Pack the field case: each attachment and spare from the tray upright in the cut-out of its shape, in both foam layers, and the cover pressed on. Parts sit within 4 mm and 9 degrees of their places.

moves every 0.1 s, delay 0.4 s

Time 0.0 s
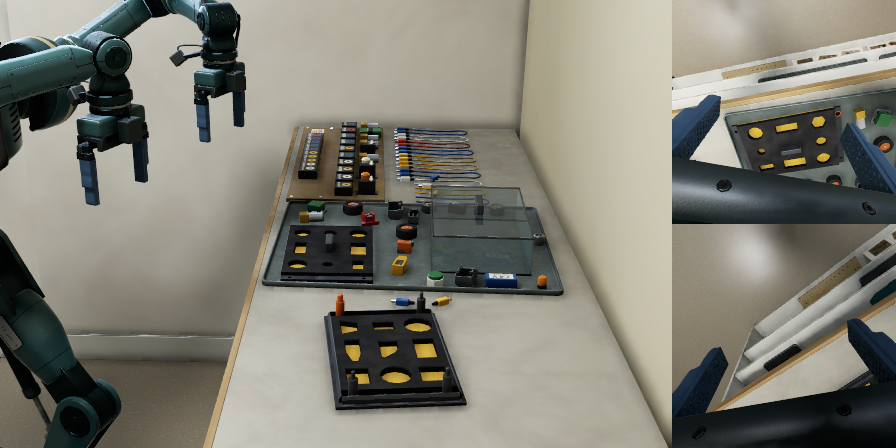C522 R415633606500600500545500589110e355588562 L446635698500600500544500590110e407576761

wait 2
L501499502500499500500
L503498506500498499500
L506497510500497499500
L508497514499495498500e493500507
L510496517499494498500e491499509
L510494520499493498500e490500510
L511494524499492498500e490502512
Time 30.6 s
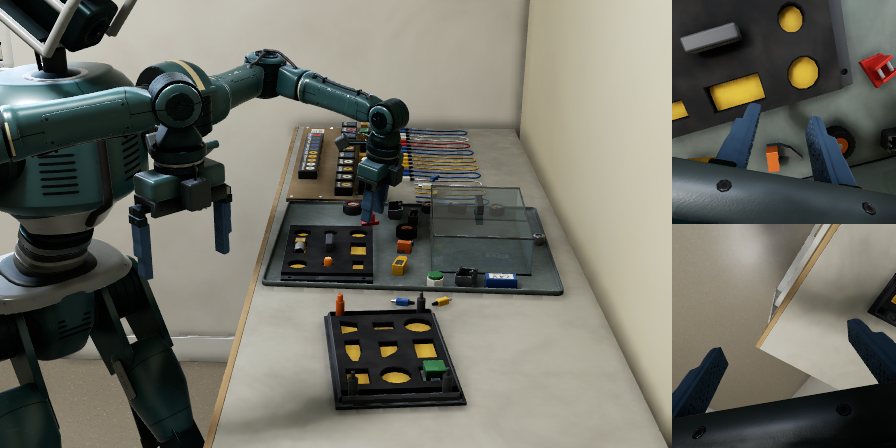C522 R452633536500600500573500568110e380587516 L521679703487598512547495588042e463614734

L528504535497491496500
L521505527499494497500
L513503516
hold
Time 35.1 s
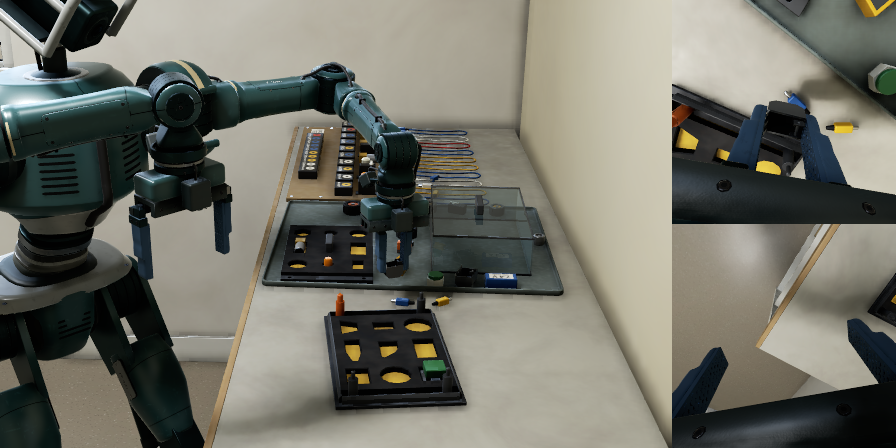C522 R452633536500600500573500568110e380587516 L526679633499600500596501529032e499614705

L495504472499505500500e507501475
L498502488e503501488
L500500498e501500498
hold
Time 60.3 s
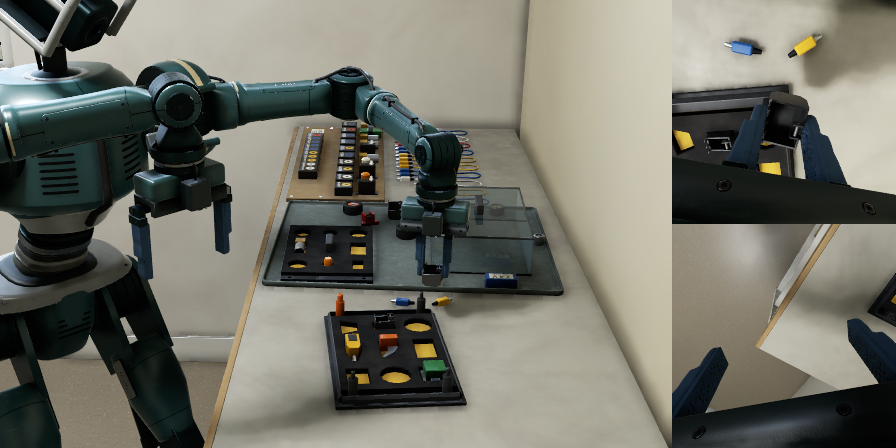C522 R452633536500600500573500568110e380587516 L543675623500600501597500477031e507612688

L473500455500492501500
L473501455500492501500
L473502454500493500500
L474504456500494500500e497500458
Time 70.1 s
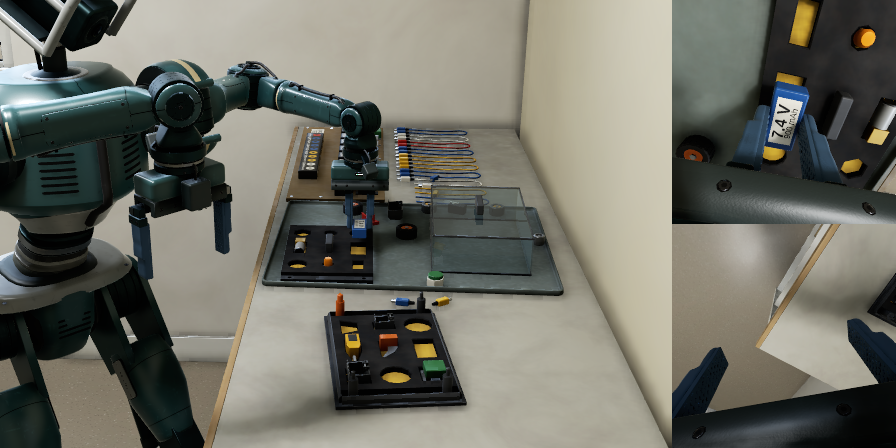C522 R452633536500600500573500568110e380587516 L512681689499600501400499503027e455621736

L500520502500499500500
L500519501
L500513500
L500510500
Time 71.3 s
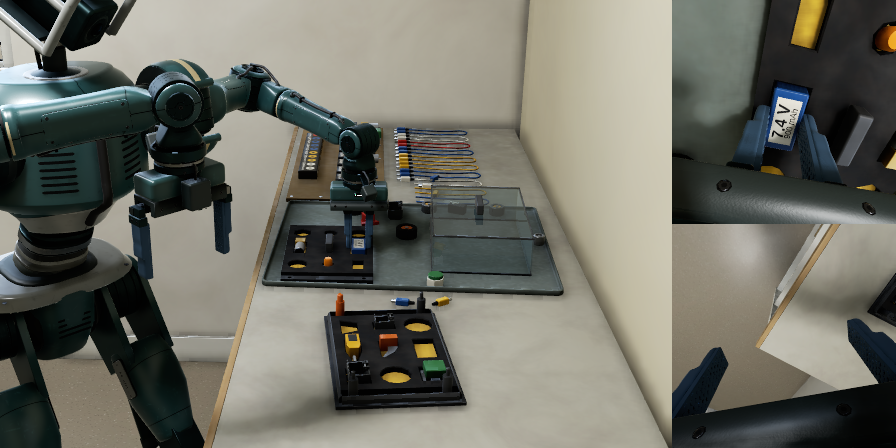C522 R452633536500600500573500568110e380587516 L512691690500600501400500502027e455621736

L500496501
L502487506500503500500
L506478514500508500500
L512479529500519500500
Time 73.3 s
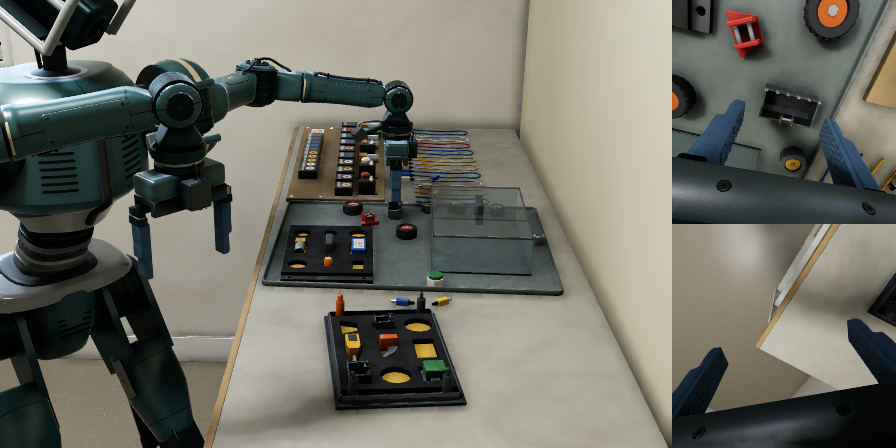C522 R452633536500600500573500568110e380587516 L534683744499600500503500600069e459619735

L499513499499500500500
L499519499
L500520500
L500514500
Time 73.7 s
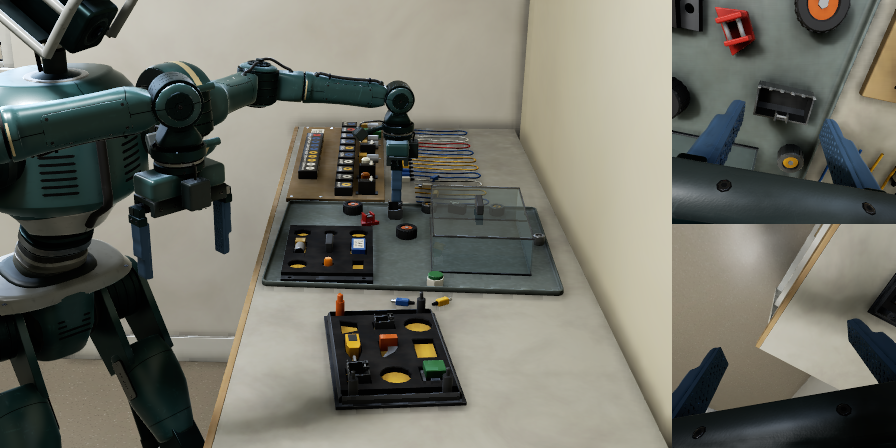C522 R452633536500600500573500568110e380588516 L534683745499600501505499600069e460619735

L500507500
L500503500
hold
hold
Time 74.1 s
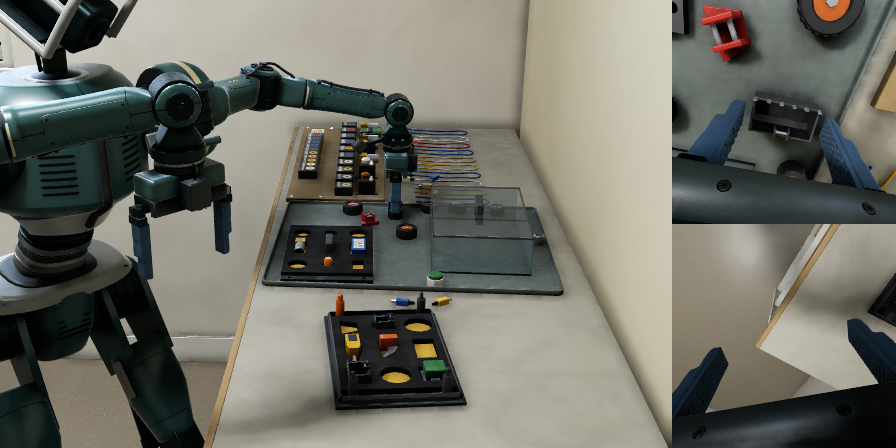C522 R452633536500600500573500568110e380588516 L534691745499600500505500600069e461621734

hold
L500500500500500500460
L500500500500500500460
L500500500500500500460
L500500500500500500460
L500500500500500500490
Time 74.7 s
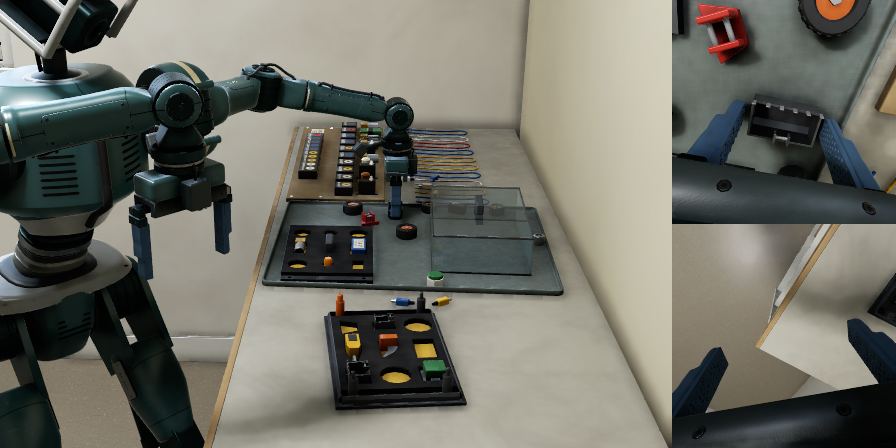C522 R452633536500600500573500568110e380588516 L534692745499600500505500600069e461621734

L500500500500500500490
L500491498500500500490
L500477494
L500469483
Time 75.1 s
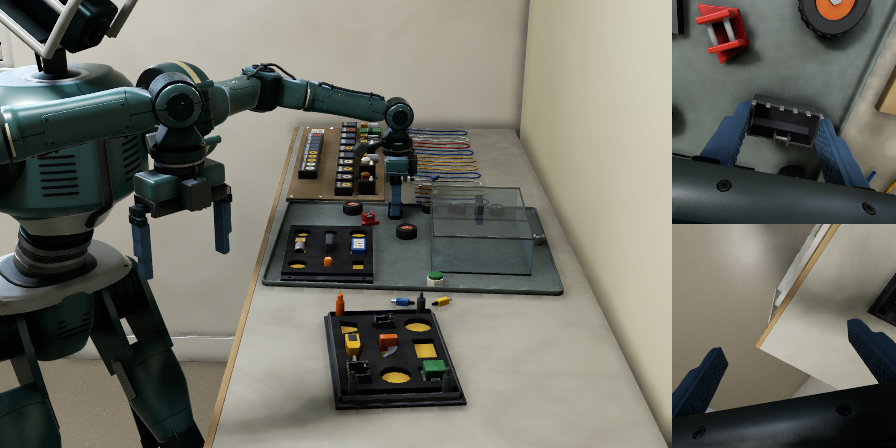C522 R452633536500600500573500568110e380588516 L534692745499600500505500600057e461621734

L500469467
L501475455500499500500
L501482449e503498499
L501489447e508503497
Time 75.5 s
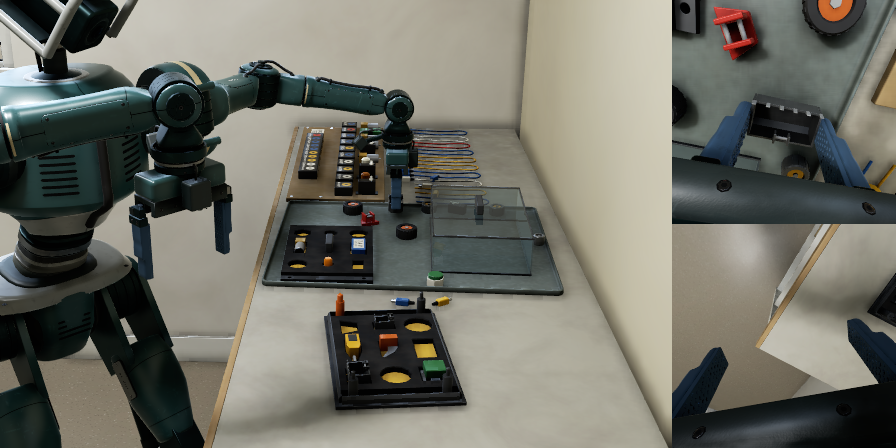C522 R452633536499600500573500568110e380588516 L534686743500600500505500600057e460620735

L501493445499499500500
L501497445
L501499445500499501500
L501500445500499501500
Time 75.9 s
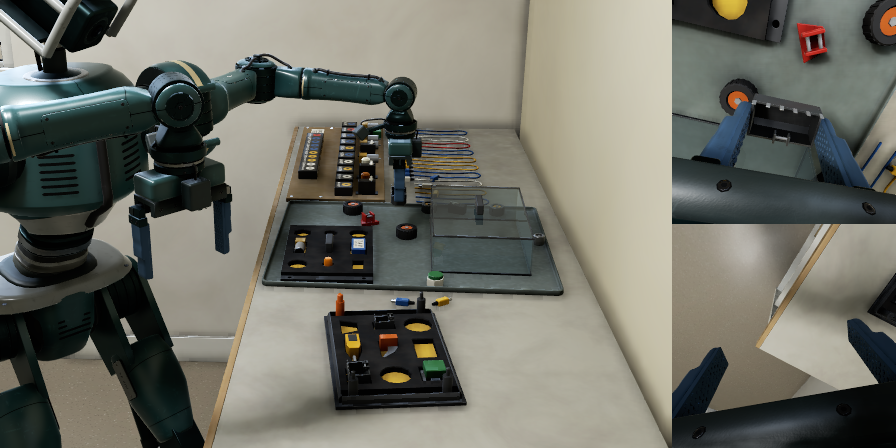C522 R452633536500600500573500568110e380588516 L534676724500600501504499600057e459617735

L500500444499498500500
L500500445
L501500445499499500500
L501500445500499500500
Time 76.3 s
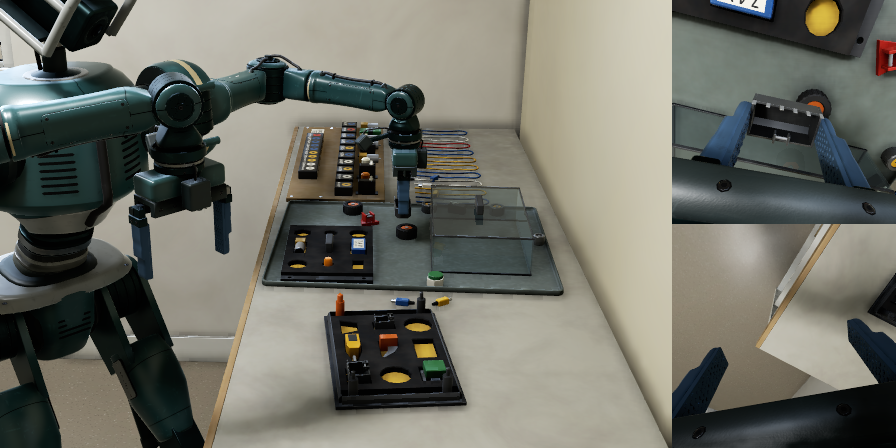C522 R452633536499600500573500568110e380587516 L535675701499600501502499600057e466617733

L501500445500498500500
L501499445
L501499445499499500500
L501500445499499501500
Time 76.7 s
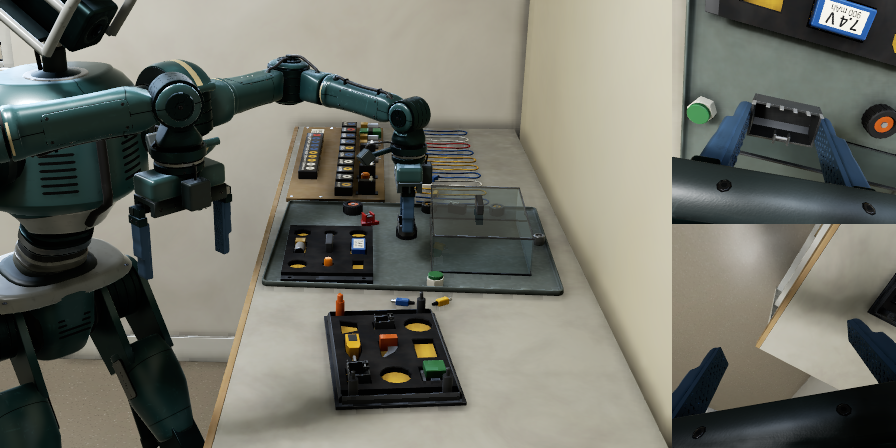C522 R452633536500600500573500568110e380587516 L535676677500600500500500600057e476615727

L501500445500498500500
L501500445500498500500
Re500500500 L501499446e525495460
L501500445499499500500e523494457
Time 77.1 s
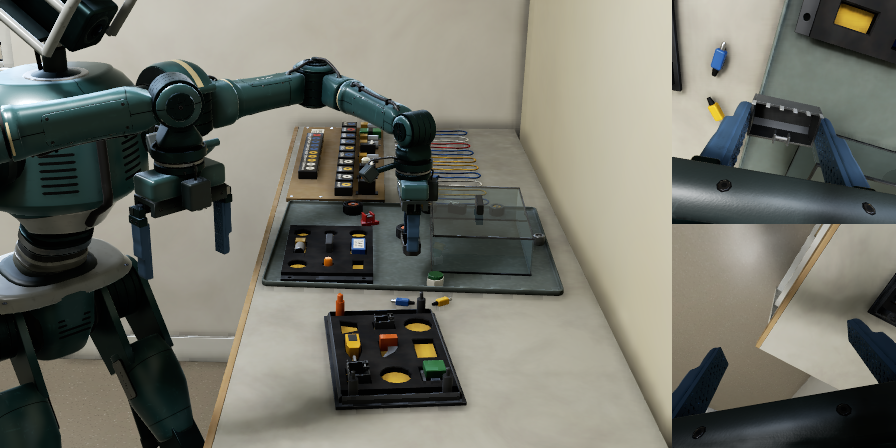C522 R452633536500600500573500568110e380587516 L536675657500600501498499600057e490614716

L501499445
L500501445500499500500
L501502446
L501504445499499500500
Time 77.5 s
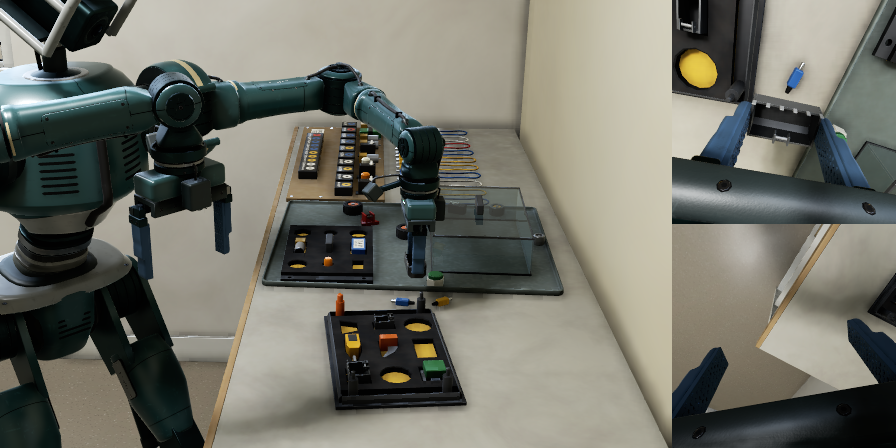C522 R452633536499600500573500568110e380587516 L536676630499600501496499600057e502613700

L501506447
L500508452
L500512462500499499500e501503462
L501510476e500500474
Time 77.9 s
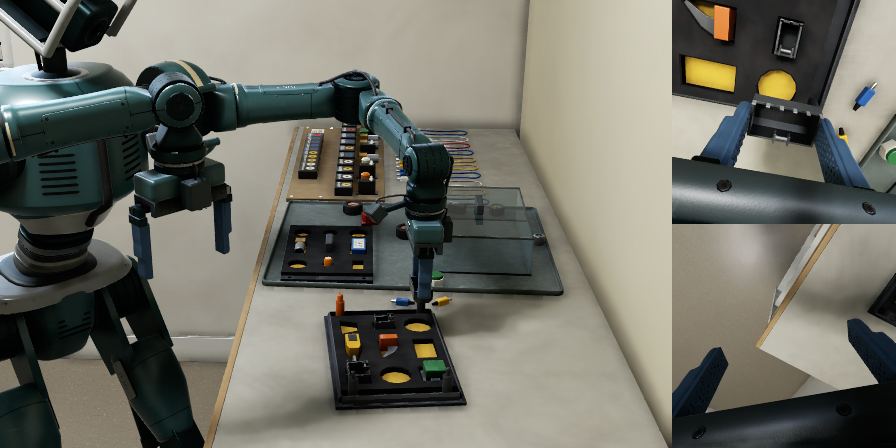C522 R452633536500600500573500568110e380587516 L537676610499600501494499600057e510612679

L501506489e499501488
hold
hold
hold
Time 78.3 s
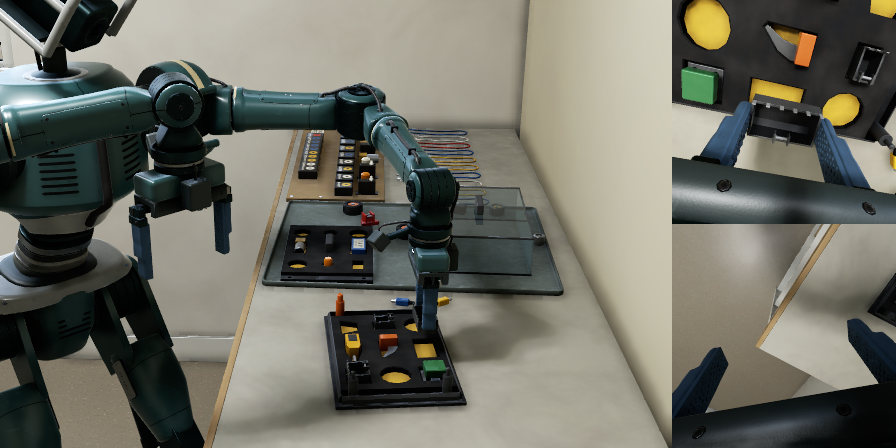C522 R452633536500600500573500568110e380587516 L537680588499600501493499600057e512614660

hold
L500508501
L501517502
L501518502
L501512500
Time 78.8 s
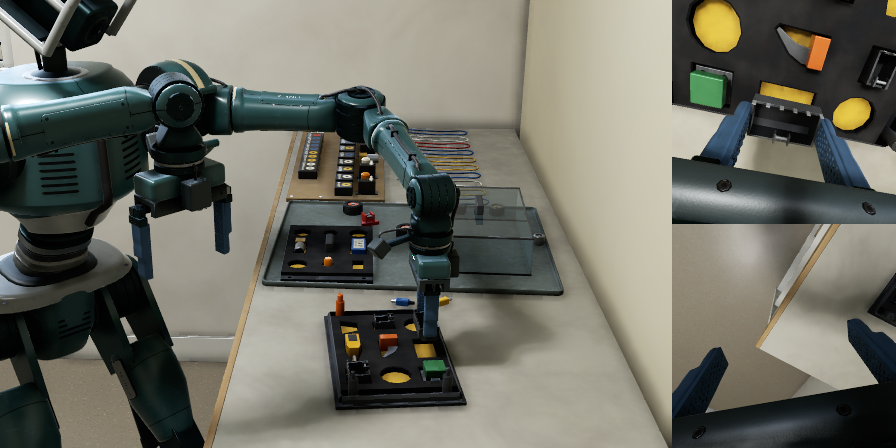C522 R452633536500600500573500568110e380587516 L537681587500600500493500600057e512614657

L500508500
L500507500
L500507500
L500506500
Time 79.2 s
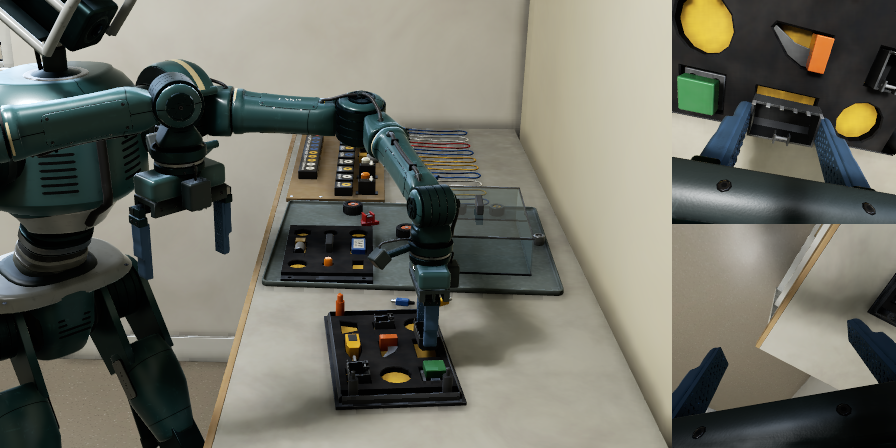C522 R452633536499600500573500568110e380587516 L537687587500600500493500600057e512616657

L500504500
L500501500
hold
hold
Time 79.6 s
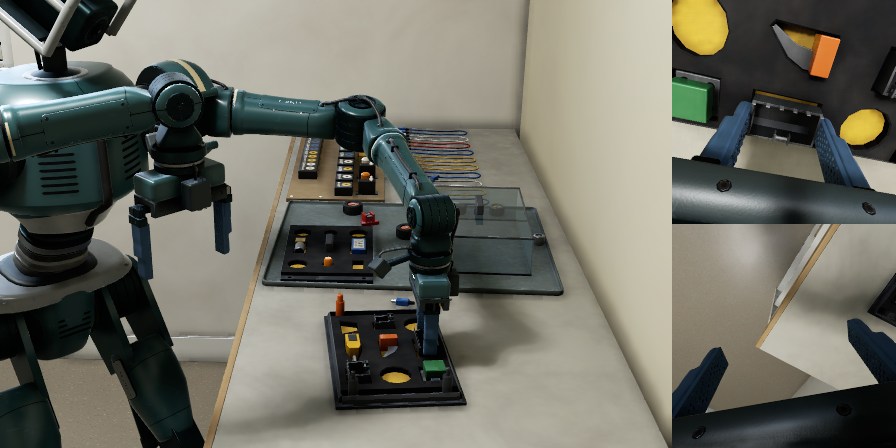C522 R452633536500600500573500568110e380587516 L538690587500600500493500600057e512618656

L500500500500500500510
L500499500500500500507
L500498500
L500495500
L500488500
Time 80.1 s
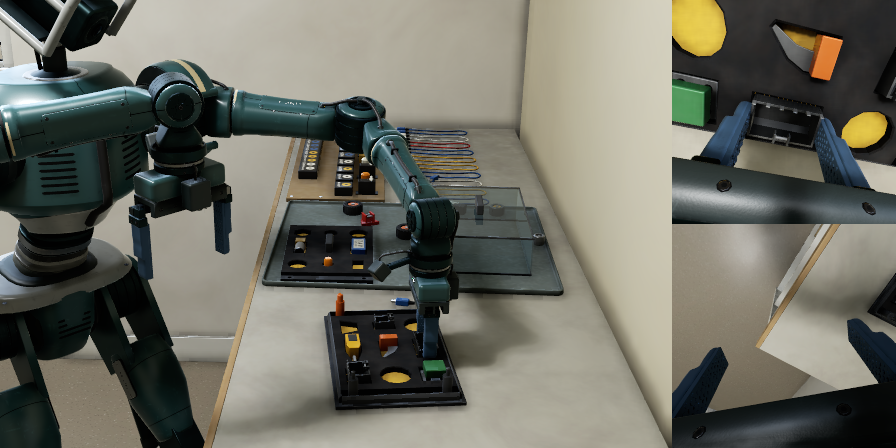C522 R452633536500600500573500568110e380587516 L537691587500600500493500600057e512618656

L500479501
L503474504500500502500
L506474509500501504500
L508483513500501506500
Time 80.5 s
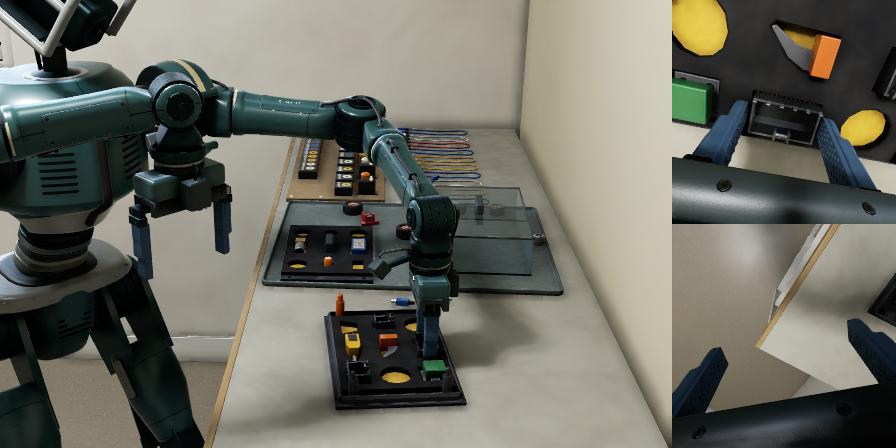C522 R452633536500600500573500568110e380587516 L537690587500600500493500600064e512618656

L508494513500501507500
L506500509e501497501
L502500503500500502500e500496500
Le500499499
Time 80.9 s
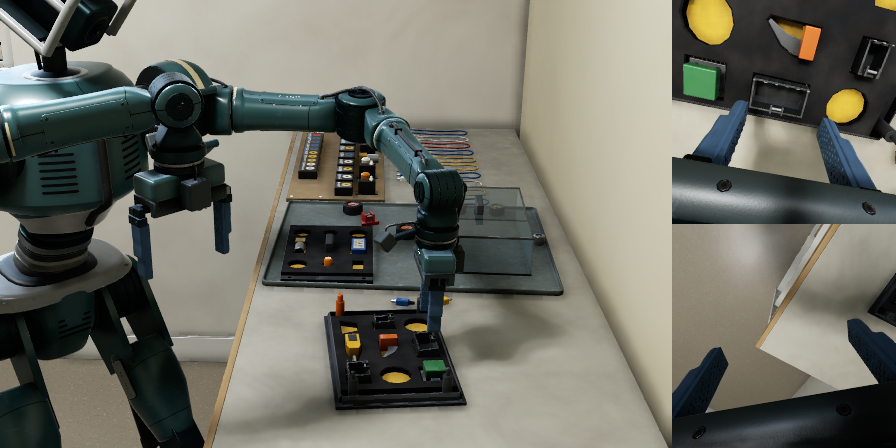C522 R452633536500600500573500568110e380587516 L539679590496600500493500600064e512614658

hold
L500501500 B499500501
B497503510
B493509527
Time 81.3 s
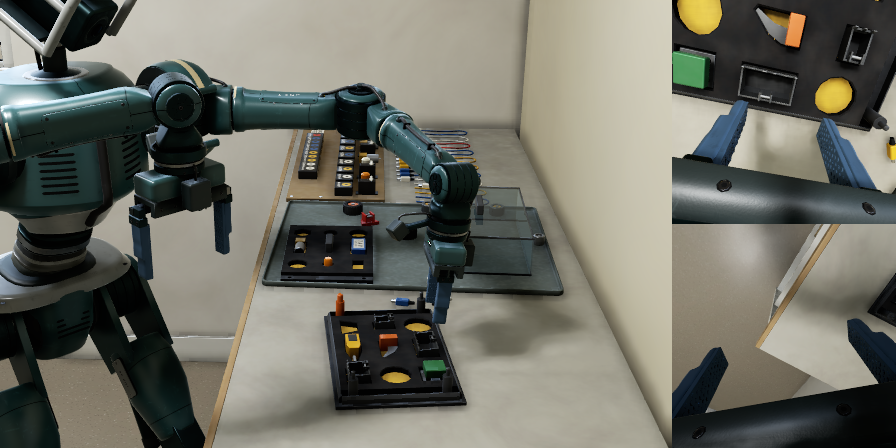C522 R452633536500600500573500568110e380587516 L541678593491600500494500600064e512613660

B488514545
B484518557
B482519562
B484518558
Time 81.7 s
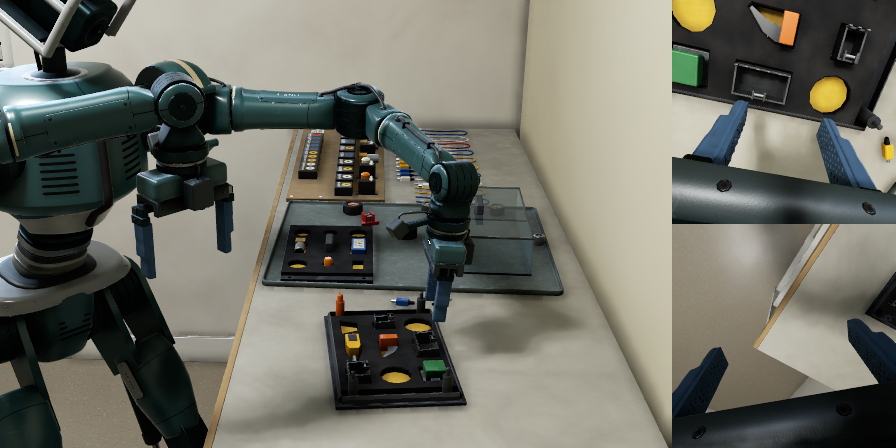C522 R454633538500600500572500570110e381587517 L541678597490600500492499600064e512614661

B487514546
B492509529
hold
hold
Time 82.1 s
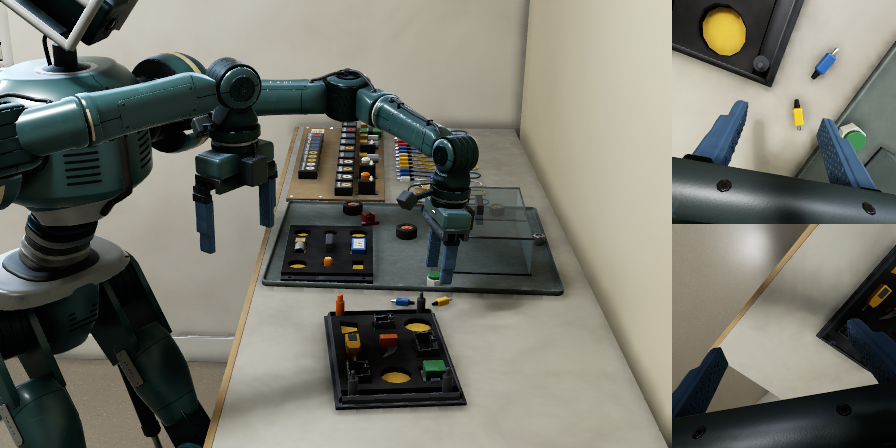C522 R469633562499600500559500581110e400588527 L546678634491600498475500597064e506614690

hold
hold
hold
hold
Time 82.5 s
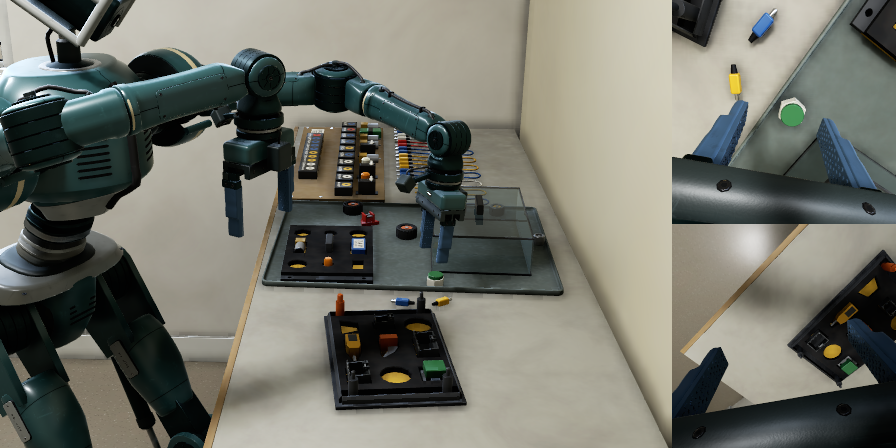C522 R474633573499600500553501585110e410587535 L546678650491600497468500595064e500614707

hold
L502500507499500503477
L505502513498500505500
L505507514498500505500
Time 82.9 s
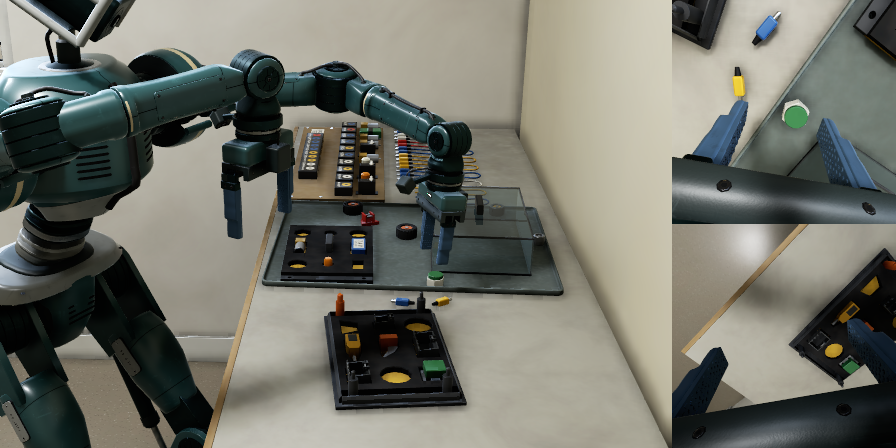C522 R474633572500600500553500585110e410587534 L546678649491600497469499595064e501614706

L504511510499501504500
L502508505
hold
L500500500
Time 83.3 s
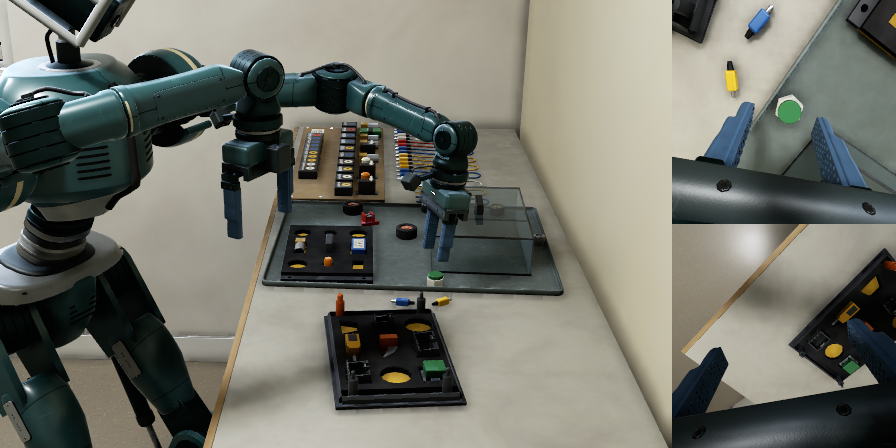C522 R474633572500600500553500585110e410587534 L547679653486599496469500595049e501614707

hold
L500502501
L500511500
L500521500500501500500
L500523500
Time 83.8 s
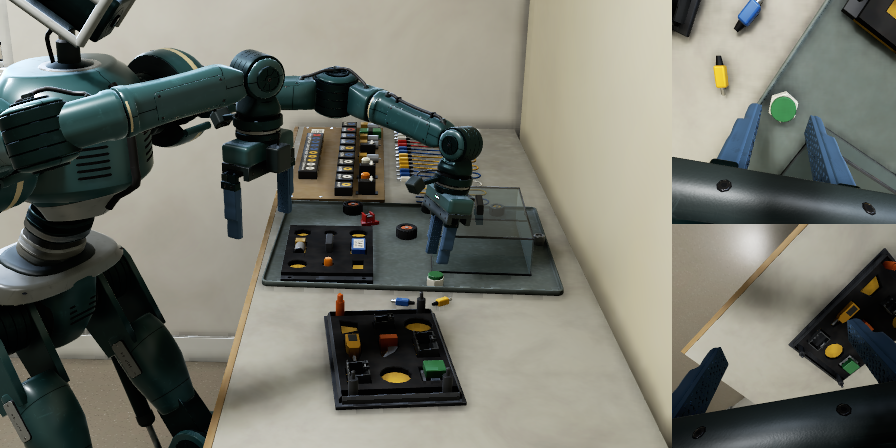C522 R474633572500600500553500585110e410587534 L547682655483598495470499595041e501616707

L500518500
L500511500
L500505500
hold
